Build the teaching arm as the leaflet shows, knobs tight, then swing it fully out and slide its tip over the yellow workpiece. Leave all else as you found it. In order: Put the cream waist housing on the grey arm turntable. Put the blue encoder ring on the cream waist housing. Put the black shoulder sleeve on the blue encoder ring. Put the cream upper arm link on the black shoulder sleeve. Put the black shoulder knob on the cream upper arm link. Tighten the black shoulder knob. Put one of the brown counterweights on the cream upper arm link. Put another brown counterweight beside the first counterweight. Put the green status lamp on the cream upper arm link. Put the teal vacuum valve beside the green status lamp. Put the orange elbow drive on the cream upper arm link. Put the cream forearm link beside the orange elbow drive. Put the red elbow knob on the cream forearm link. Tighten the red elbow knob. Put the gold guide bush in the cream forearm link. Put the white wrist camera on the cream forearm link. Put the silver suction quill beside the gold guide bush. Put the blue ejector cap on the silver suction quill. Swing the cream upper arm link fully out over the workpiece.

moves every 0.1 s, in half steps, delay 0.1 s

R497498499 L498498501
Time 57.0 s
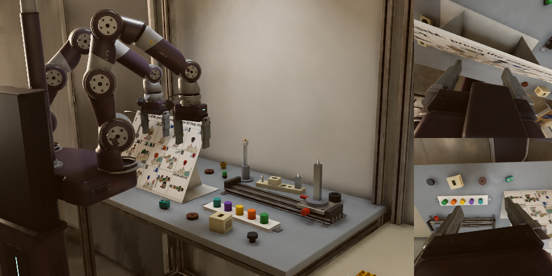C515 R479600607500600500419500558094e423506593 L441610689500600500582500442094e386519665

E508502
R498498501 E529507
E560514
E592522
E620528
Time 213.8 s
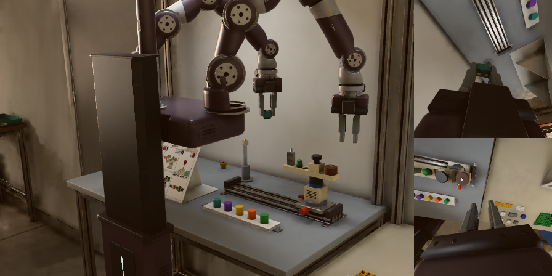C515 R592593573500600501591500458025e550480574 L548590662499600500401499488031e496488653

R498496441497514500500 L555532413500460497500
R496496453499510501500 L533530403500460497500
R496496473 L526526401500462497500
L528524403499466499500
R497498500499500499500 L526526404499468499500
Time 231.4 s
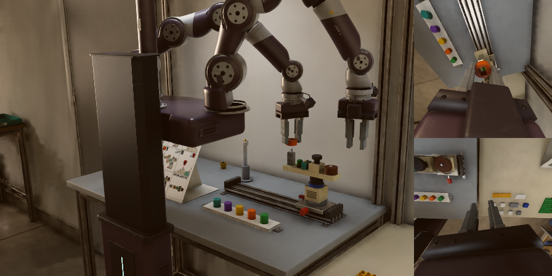C515 R593593559500600500585500447025e550481568 L559604620500600500596500530035e506503630

L497498500
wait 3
L496498501
hold
L496498501
hold
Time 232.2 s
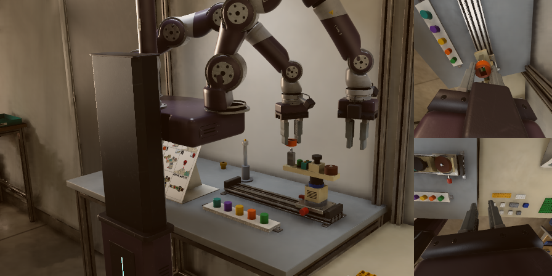C515 R593593559500600500585500447025e550481568 L559604620500600500596500530035e506503630

hold
L497506494
L497514489
L497520491
L497522497
L497520500
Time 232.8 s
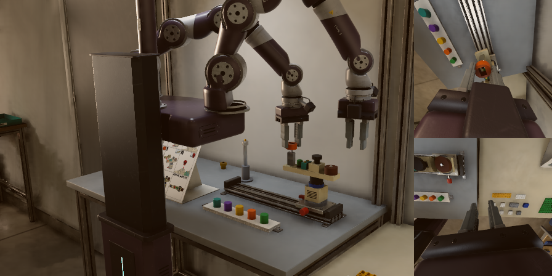C515 R593593559500600500585500447025e550481568 L559608618499600500596500530035e507505629

L497516500
L497508500
hold
hold
L499516499
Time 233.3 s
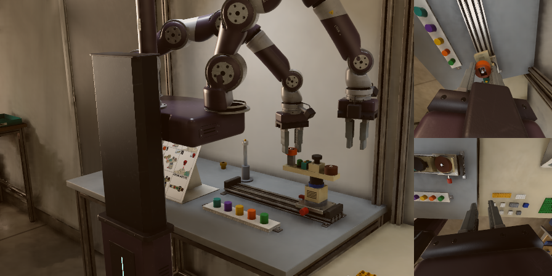C515 R593593559500600500585500447025e550481568 L559612618500600500596500530035e508508629

L499532499
L497534497
L497528497
L496522499
L496514501499502499515
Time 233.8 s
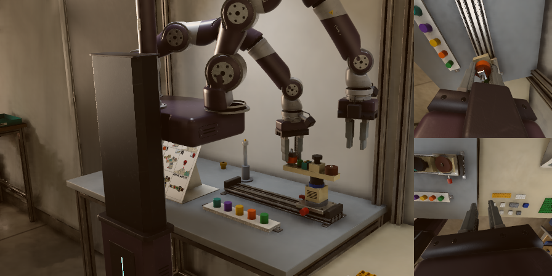C515 R593593559500600500585500447025e550481568 L559619618500600500595500530035e510513628

L496506501500502500511
L494500500500500500500
L497498500
L497492500
L496462501
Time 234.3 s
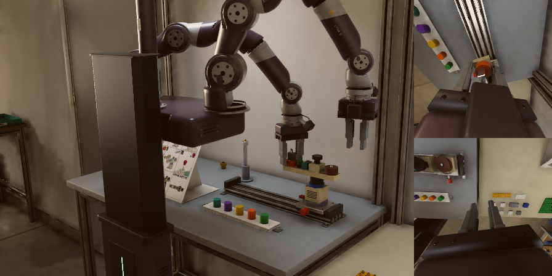C515 R593593559500600500585500447025e550481568 L559621618500600500596500529046e510515628

L494430503
L493408504
L489398506500498500500
L477396514
L463402528500498503500
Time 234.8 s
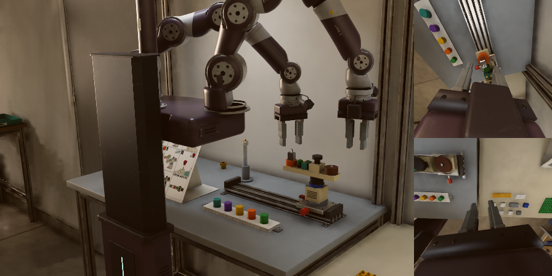C515 R593593559500600500585500447025e550481568 L558602619501600500596499530046e505501630

L442422543500496503500
L426446556501496501505
L416472563501496501500
L410490566
L410498568500496503500
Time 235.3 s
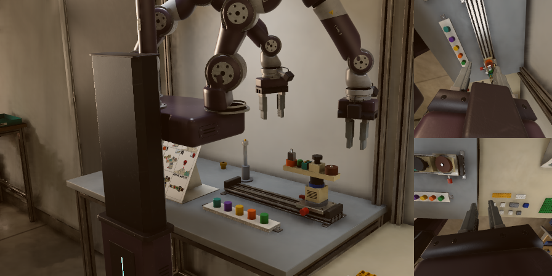C515 R593593559500600500585500447025e550481568 L543585631501600500595499532051e489482637

L410498571
L407498574501496501500
L406500575503494503504
L405502571
L406502567501496501500
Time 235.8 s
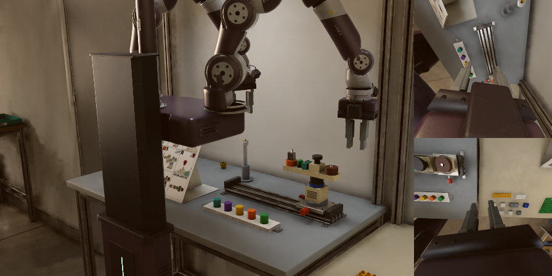C515 R593593559500600500585500447025e550481568 L518585651501600499593499536055e475473647

L406500567501494501500
L406498567501494501500
L406500567503496503500
L407500568503496503505
L405500568501494501500
